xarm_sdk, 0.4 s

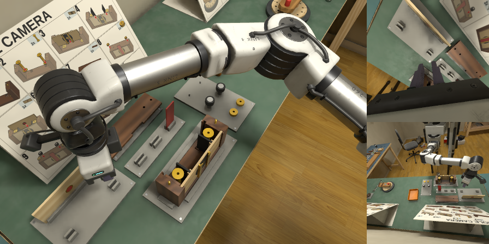R 646 410 114, -1 0 -100, 97 -25 -1, 20. Camera 381 416 636, 43 -31 -85, -58 -81 1
arm.set_servo_cartesian([645.6, 410.3, 113.7, -179.7, 0.0, 75.7])
arm.set_gripper_position(153)

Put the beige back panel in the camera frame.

arm.set_servo_cartesian([670.4, 452.5, 111.3, -179.8, -0.2, 93.1])
arm.set_gripper_position(176)
